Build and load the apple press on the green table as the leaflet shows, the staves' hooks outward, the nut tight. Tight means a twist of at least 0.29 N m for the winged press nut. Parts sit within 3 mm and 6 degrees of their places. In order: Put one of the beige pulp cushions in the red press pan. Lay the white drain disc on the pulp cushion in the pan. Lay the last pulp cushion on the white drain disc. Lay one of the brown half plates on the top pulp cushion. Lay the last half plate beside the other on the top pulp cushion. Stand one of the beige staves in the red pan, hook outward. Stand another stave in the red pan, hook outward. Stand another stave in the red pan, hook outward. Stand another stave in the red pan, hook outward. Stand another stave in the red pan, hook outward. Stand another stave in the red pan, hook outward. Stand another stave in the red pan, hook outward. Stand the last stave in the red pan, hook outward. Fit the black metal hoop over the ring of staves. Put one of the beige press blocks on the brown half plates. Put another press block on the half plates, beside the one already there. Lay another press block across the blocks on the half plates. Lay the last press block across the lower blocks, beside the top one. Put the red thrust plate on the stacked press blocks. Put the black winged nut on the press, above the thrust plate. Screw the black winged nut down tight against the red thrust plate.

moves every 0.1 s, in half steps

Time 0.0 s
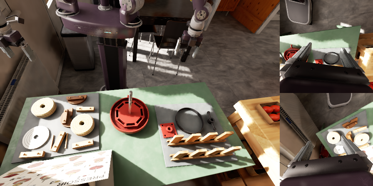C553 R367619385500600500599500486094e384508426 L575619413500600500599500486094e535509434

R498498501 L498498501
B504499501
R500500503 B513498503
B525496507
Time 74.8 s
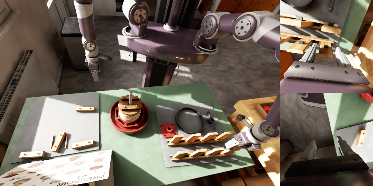C553 R446661402500600500510500401070e458535407 L630665299500600500600500509062e618548333

L501498502500500500460
L501498502500500500460
L500498503500500500460
L500498503500500500490
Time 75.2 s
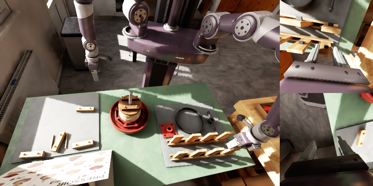C553 R446661402500600500510500401070e458535407 L630665299500600500600500509045e618548333

L498488501500500500490
L498470501500500500490
L498460501
L500458500
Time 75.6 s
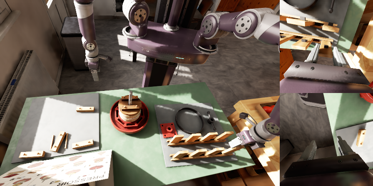C553 R446661402500600500510500401070e458535407 L630659299500600500600500509045e618544334

L500468500
hold
L501496502
hold
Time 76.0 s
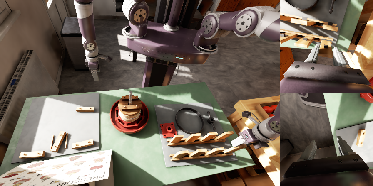C553 R446661402500600500510500401070e458535407 L630656299500600500600500509045e617541335

hold
L494476509500506500500
L484452515500516500500
L466436518500530500500
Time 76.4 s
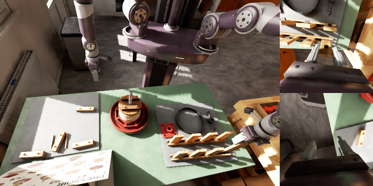C553 R446661402500600500510500401070e458535407 L629651300500600500600500503045e616536337

L450430520500544500500
L439436522501552502500
L433450524501554502500
L427462523501556502500
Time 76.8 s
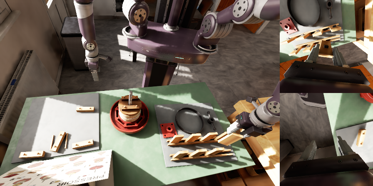C553 R446661402500600500510500401070e458535407 L614637305500600499592499462045e607523343

L425468524501558502500
L421474522501556502500
L417478520501556502500
L417482520500556500500
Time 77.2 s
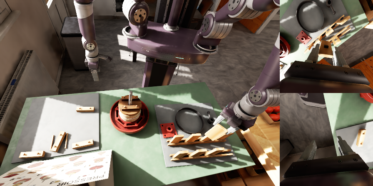C553 R446661402500600500510500401070e458535407 L597632309500600500568500426045e596517347

L420486521500556500500
L420492521501558502500
L417494520501556502500
L417496520500556503500
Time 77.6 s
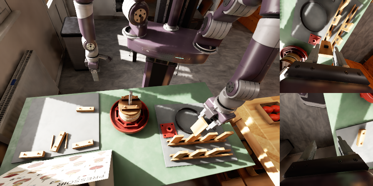C553 R446661402500600500510500401070e458535407 L579631313501600500531500405045e585514350

L417498520500556503500
L416498519501556502500
L416498516501556502500
L418502515501558502500
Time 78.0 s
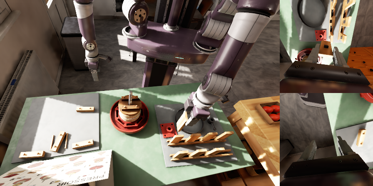C553 R446661402500600500510500401070e458535407 L560631317501600500488500401045e575515352

L418506515500558503500
R501498502 L418508515500556503500
L415510514500556503500
L414512513500556503500
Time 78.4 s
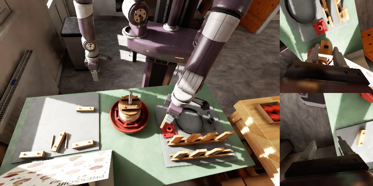C553 R445661402500600500510500401070e458535407 L544633319500600500453500412045e564518354

L416514511500556500500
L417516510500556500500
L416518511500558503500
L416522511500556503500
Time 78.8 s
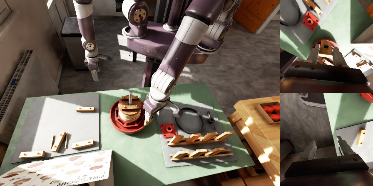C553 R445661402500600500510500401070e458535407 L523637322501600500417501444045e552525355

L420526513500556503500
L422528514500554503500
L430528513500550503500
L443530511500540503500
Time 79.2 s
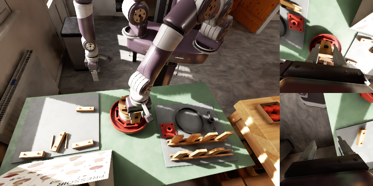C553 R445661402500600500510500401070e458535407 L506644324501600500402501480045e542534356

L459532509500528503500
L479528506500516503500
L495520504
L501510502
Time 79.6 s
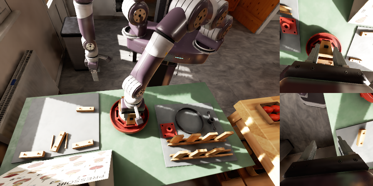C553 R445661402500600500510500401070e458535407 L502649325500600500401500490045e538540356

hold
hold
hold
L501506504
L500512507
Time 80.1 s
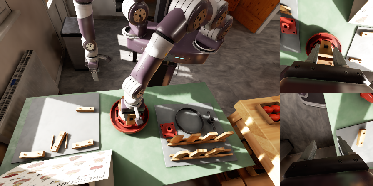C553 R445661402500600500510500401070e458535407 L502650325500600500401500489045e537541356

L502510506
L501508502
hold
L503500500
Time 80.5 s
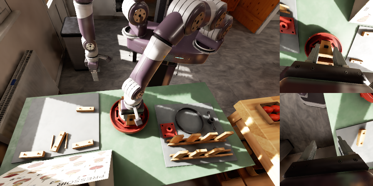C553 R445661402500600500510500401070e458535407 L502652326500600500401500490045e537543356

hold
hold
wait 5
L504502502
L505504504
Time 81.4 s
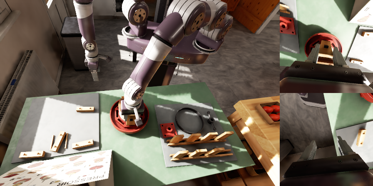C553 R445661402500600500510500401070e458535407 L502653326500600500401500490045e537543356

L505506504
L502508503
L502510503
L502510503
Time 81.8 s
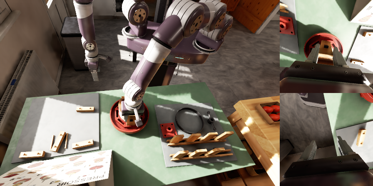C553 R445661402500600500510500401070e458535407 L502655326500600500401500489045e536545355

hold
hold
hold
L503506500
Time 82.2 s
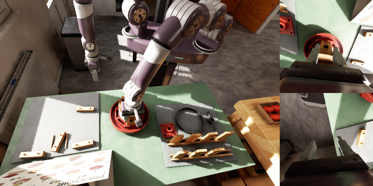C553 R445661402500600500510500401070e458535407 L502656326500600500401500489045e536545355

L503512500
L503514500
L503510500499500498514
L504504502500500500505
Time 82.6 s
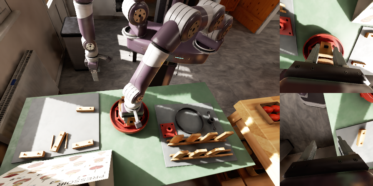C553 R445661402500600500510500401070e458535407 L502659326500600500401500489045e536548355

hold
hold
hold
hold
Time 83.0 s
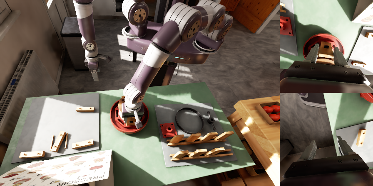C553 R445661402500600500510500401070e458535407 L502659326500600501401500489050e536548355

hold
L501498502
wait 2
L501472502
L501448502499500498500
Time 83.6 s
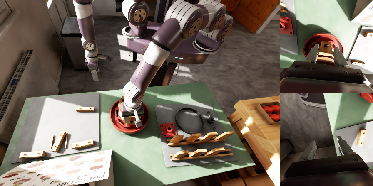C553 R445661402500600500510500401070e458535407 L502655326500600500401500489050e536546355

L512444499499492498500
L526452495500480500512
L543464487500466500500
L556478485502454499500
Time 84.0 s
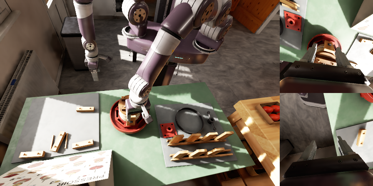C553 R445661402500600500510500401070e458535407 L509646324500600500405500470062e541537356

L565488486502446499500
L568494486500444500500
L568494486500444500500
L568494486500444500500
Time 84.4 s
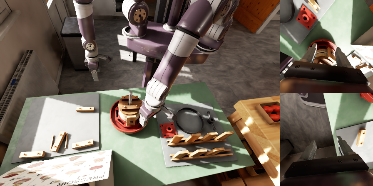C553 R445661402500600500510500401070e458535407 L523645320499600501426500433062e549532352

L568496484499446498500
L567496482500446497500
L567496482502446499500
L569498482500446500500
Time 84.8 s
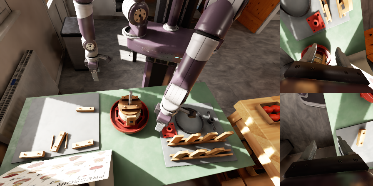C553 R445661402500600500510500401070e458535407 L538645316499600501460501408062e557529349

L569498482499446498500
L568498484499444498500
L566500485499446498500
L568500486500446500500
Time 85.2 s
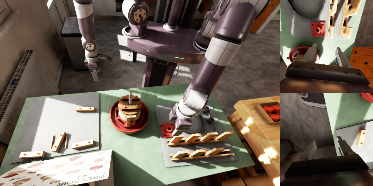C553 R445661402500600500510500401070e458535407 L553645312499600500502500400062e566528345

L566502485502446499500
L567502482500446497500
L568500484499444498500
L569500485500444500500
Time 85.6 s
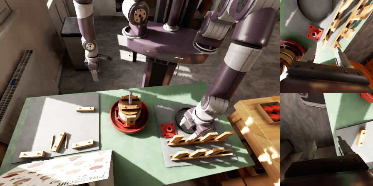C553 R445661402500600500510500401070e458535407 L567645308499600500544501410062e575528342

L566502485500446500500
L566502485499446498500
L566504485500446497500
L565504483502446499500
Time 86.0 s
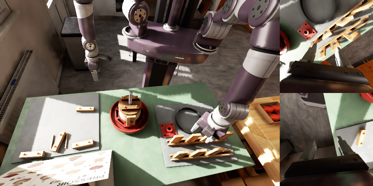C553 R446661402500600500510500401070e458535407 L582646305500600501577501436062e585529339

L568502484500446500500
L569504485499446498500
L568506486499446498500
L565508483499446498500
